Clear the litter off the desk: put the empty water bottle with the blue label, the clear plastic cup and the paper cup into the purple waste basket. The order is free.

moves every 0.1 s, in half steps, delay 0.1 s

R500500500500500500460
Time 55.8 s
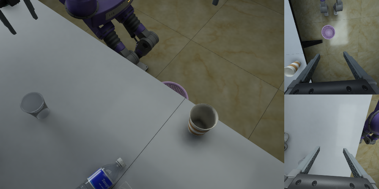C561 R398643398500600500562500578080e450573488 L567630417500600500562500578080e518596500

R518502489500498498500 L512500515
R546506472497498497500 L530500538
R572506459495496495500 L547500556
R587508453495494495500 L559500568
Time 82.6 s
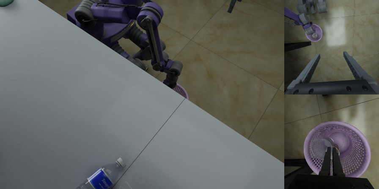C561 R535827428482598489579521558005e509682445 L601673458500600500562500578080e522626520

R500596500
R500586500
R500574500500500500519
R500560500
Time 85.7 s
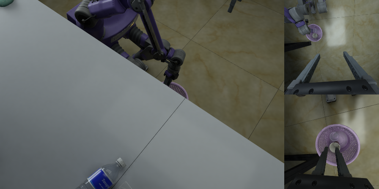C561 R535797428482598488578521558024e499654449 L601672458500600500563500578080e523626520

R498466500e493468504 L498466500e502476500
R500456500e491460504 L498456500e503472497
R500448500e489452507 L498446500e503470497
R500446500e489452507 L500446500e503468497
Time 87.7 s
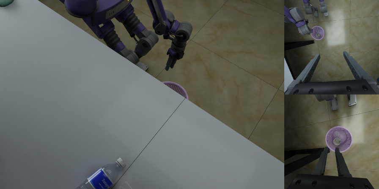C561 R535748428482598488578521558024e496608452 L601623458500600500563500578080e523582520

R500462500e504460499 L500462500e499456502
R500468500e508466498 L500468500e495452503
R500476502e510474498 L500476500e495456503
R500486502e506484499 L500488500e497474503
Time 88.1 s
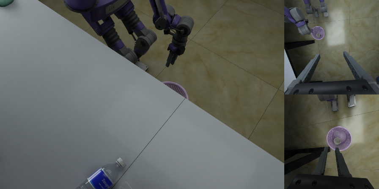C561 R535741428482598488578521558024e498601451 L601616458500600500562500578080e522572520

R498496500
hold
hold
hold
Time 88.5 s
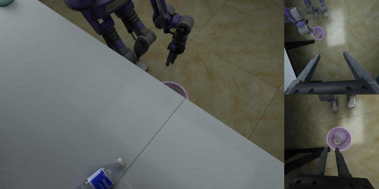C561 R535740428482598488578521558024e498600451 L601616458500600500563500578080e522571521

hold
R496474478497492505526
R492448454497482511500
R489430441496476516500
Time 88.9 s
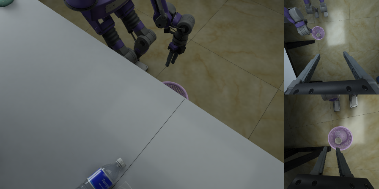C561 R534735424479597485573525563044e496597451 L601616458500600500563500578080e522571521

R489422435494474516500
R487416433494472518500
R486414436495472520500
R486414438497474519500
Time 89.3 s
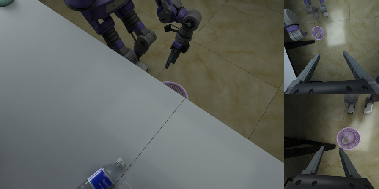C561 R531717409470593477555536575050e488588450 L601616458500600500562500578080e522571521

R486414438497474519500
R484414436497474521500
R479416435497474521500
R476420432498474523500
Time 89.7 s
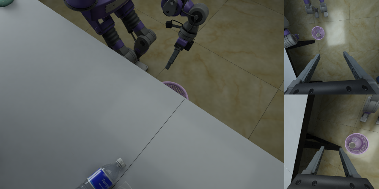C561 R527698395462587469533544584050e482581451 L601616458500600500563500578080e522571521

R475424428498474523500
R472430423500476523500
R469438419500476523500
R466444414500476525500
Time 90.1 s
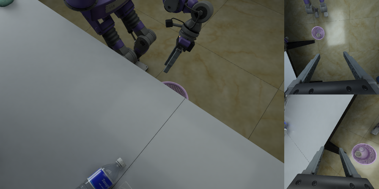C561 R521683379454580461508547588050e477579449 L601616458500600500563500578080e522571521

R465450410501478527500
R464460408501478527500
R464466406503478526500
R461472405503480526500
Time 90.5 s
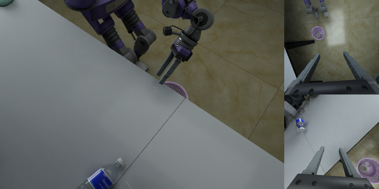C561 R513673358446571454484545588050e476581444 L601616458500600500563500578080e522571521

R459478403503480526500
R458482401503480526500
R460486401503480528500
R460490401504482530500
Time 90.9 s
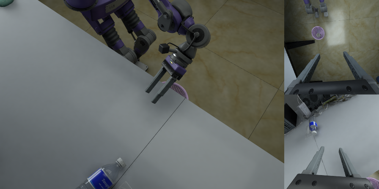C561 R504669337440560448463536585050e477587436 L601616458500600500563500578080e522571521

R461494403506482530500
R461496403505484528500
R461498403505484528500
R461502403506484530500
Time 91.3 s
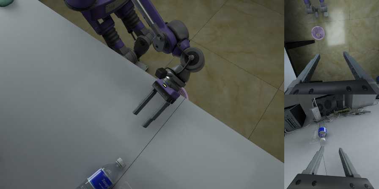C561 R495668315434549443446522581050e477598426 L601616458500600500563500578080e522571521

R461502405506486530500
R464504414506488525500
R470506425506490523500
R476504440503492520500
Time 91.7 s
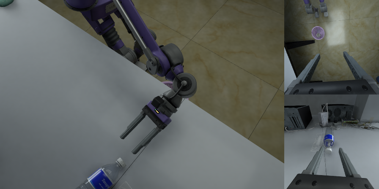C561 R487669296430538439436506577050e477612416 L601616458500600500563500578080e522571521

R482504453502494516500
R489502474
R498500492500498502500
hold
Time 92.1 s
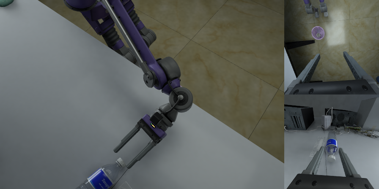C561 R485669289429534438434500575050e476619413 L601616458500600500563500578080e522571521

hold
R493524498500496500500
R487548497500494500500
R484554496
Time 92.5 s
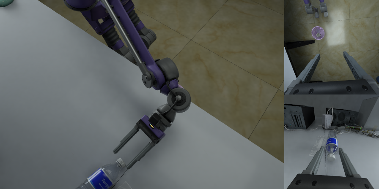C561 R483674289431534436432500573050e476619412 L601616458500600500562500578080e522571521

R488552493500498498496
R492544492
R495534495500500500500
R498518499500500500496
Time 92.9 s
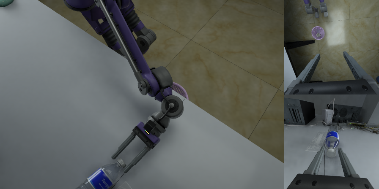C561 R481684288432534435431500573046e475624411 L601616458500600500562500578080e522571521

R500506500
R500500500500500500496
hold
R500500500500500500496
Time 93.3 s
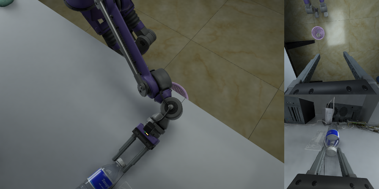C561 R481685288432534435431500573038e475625410 L601616458500600500563500578080e522571521

hold
R500500500500500500496
hold
R500500500500500500496
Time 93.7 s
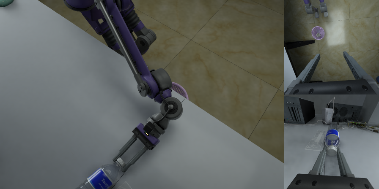C561 R481685288432534435431500573032e475625410 L601616458500600500562500578080e522571521

R500496500
R500474500500500500496
R503450503
R505430513
R510420524
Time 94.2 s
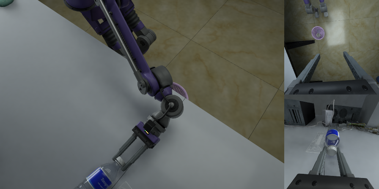C561 R482678288432534435431500573032e475617412 L601616458500600500562500578080e522571521

R513430534
R516448539
R511472526
hold
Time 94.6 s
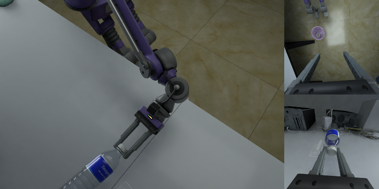C561 R485664296432534435431501572032e475606418 L601616458500600500563500578080e522571521

hold
hold
hold
R517482533507500494500
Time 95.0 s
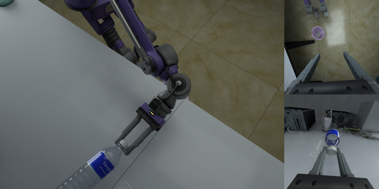C561 R485664296432534435431500573032e475606418 L601616458500600500563500578080e522571521

R533466566515500488500
R542458584519500485500
R544458590519500485500
R544458590519500485500
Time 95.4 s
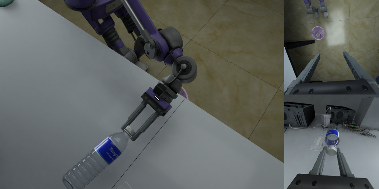C561 R492657310436547439431499572032e474591428 L601616458500600500563500578080e522571521

R544460590518500483500
R544460590518500483500
R544460592519500485500
R547464593519500485500
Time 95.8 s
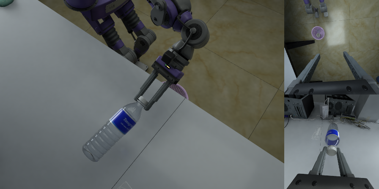C561 R502648330443562447430497572032e470579440 L601616458500600500562500578080e522571521

R546466591518498483500
R547466593520498482500
R547468595521500484500
R547472595519500485500
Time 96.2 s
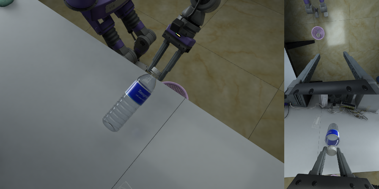C561 R512640351452576456429496570032e467572449 L601616458500600500562500578080e522571521

R547474595518498483500
R546478598518498483500
R546484600518500483500
R549490601520500482500
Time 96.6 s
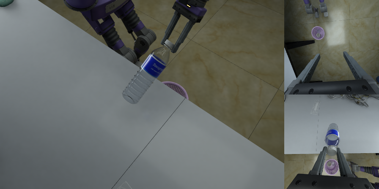C561 R522635373463587467428495569032e463567456 L601616458500600500563500578080e522571521

R549498601520498482500
R547510602518498483500
R544524600518498483500
R540542593520498482500
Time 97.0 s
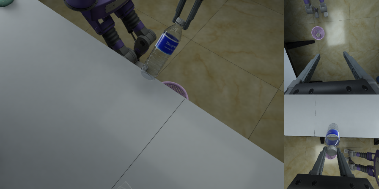C561 R533635395475595479426495567032e459564462 L601616458500600500563500578080e522571521

R536560586520498482500
R530576575518498483500
R520588563518498483500
R513594552520500482500
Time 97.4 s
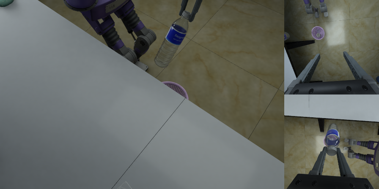C561 R540650413488599493425496565032e457563464 L601616458500600500563500578080e522571521

R509598543518500483500
R508602537518498483500
R505602534518498483500
R502602532518498481500
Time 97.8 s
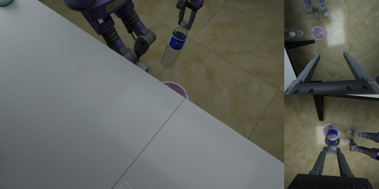C561 R542672423501600507423496564032e460565462 L601616458500600500563500578080e522571521

R500602533518498481500
R501598535516498483500
R503592534516498483500
R503580534515498486500
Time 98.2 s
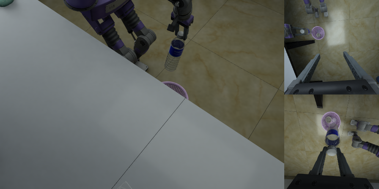C561 R542694430514597520422499563032e468570456 L601616458500600500563500578080e522571521

R502564532512498489500
R501536520507500494500
hold
hold
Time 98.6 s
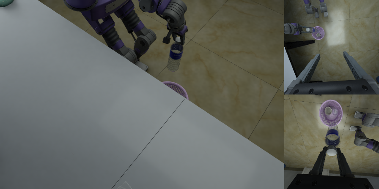C561 R543705436521594527422500562032e473575452 L601616458500600500563500578080e522571521

hold
hold
R500502500
R498508500e500508500 L500506500e500508500
R498516500e498518500 L500518500e500520500
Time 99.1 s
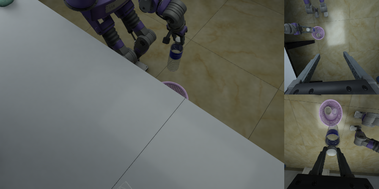C561 R542706436521594527422500562032e473575452 L601616458500600500563500578080e522572521

R500526500e496528501 L498528500e502530500
R500534500e498536500 L498534500e502538500
R500542500e500542500 L500542500e502544500
R500550500e503548497 L502550500e502544500
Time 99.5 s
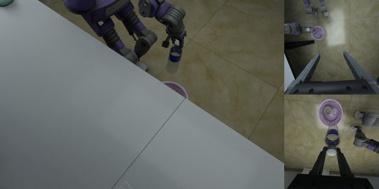C561 R542714436521594527422500562032e473583453 L601624458500600500563500578080e522580521

R500554500e507550494 L502554500e500542500
R500548500e503546497 L500548500e500542500
R502546500e501544498 L500546500e502544500
R500544500e501544498 L500544500e501544498
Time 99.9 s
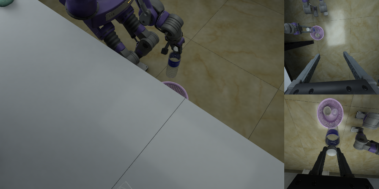C561 R542725436521594527422500562032e474593452 L601636458500600500562500578080e522589521

R500544500e500544498 L500544500e503546497
R500544498e500544498 L500544500e503546497
R501544498e500544498 L501544498e503548497
R502544500e500544498 L501544498e505548497
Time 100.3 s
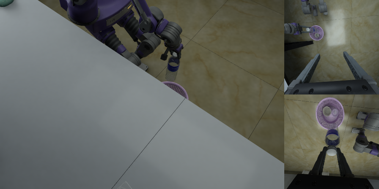C561 R542735435521594527422500562032e474603452 L601645458500600500562500578080e522600520

R500546500e501544498 L502548500e503546497
R500546500e500544498 L500546500e501546498
R502542500e500542498 L500542500e503546497
R502542500e500542498 L500542500e503544497
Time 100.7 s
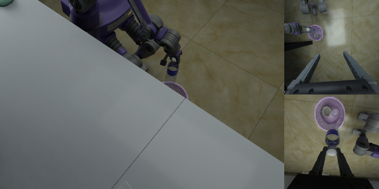C561 R543745435521594527422500562032e473613452 L601656458500600500562500578080e523610520

R500544500e500542498 L500544500e502544500
R500542500e500540498 L500542500e502542500
R500540500e500538498 L500540500e502540500
R500538500e501538498 L498538500e500536500
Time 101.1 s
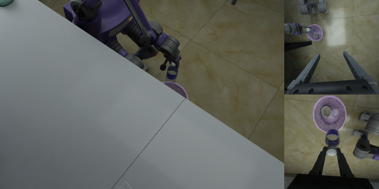C561 R543754435521594527422500562032e473622452 L601665458500600500563500578080e523619520

R500538500e501536498 L498538500e498534500
R500534500e501532498 L500534500e498530500
R498526500e500526500 L500526502e500526500
R498518500e500518500 L499518502e499514502
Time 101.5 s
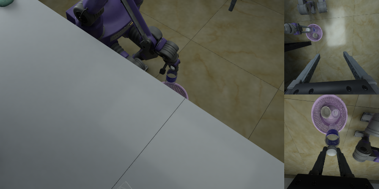C561 R543762435521594527422500562032e473629451 L601672458500600500563500578080e523626520

R498510500
R500504500 L500504500
hold
hold
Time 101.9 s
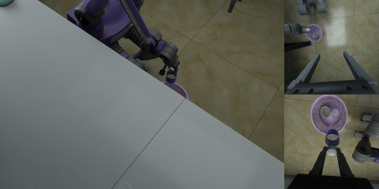C561 R542763435521594527422500562032e474630451 L601673458500600500563500578080e522626520

hold
R517528494
R532558488500500498500
R530578488
R519588493
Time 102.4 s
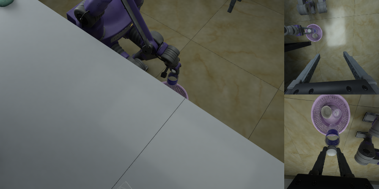C561 R547771434522594527422500562032e482638446 L601673458500600500562500578080e522626520

R509594496
R503596497
R500596500
R498596500
